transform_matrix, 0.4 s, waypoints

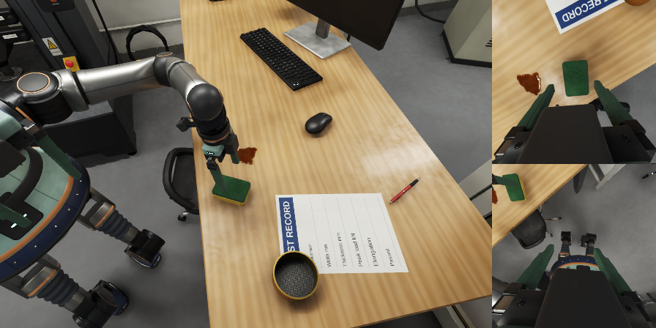R 341 67 307, 0 0 -100, 0 -100 0, 80. L 475 343 92, 15 1 -99, 19 -98 1, 80. Camera 695 54 647, -29 49 -82, 87 49 -1
right matrix: 1.000 0.000 0.001 0.341 0.000 -1.000 0.002 0.067 0.001 -0.002 -1.000 0.307; gripper: 0.080
left matrix: 0.970 0.193 0.150 0.475 0.193 -0.981 0.014 0.343 0.150 0.015 -0.989 0.092; gripper: 0.080

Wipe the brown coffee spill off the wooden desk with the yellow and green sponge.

right matrix: 1.000 0.000 0.000 0.341 0.000 -1.000 0.002 0.067 0.000 -0.002 -1.000 0.307
left matrix: 0.969 0.186 0.161 0.478 0.185 -0.982 0.025 0.338 0.163 0.006 -0.987 0.094
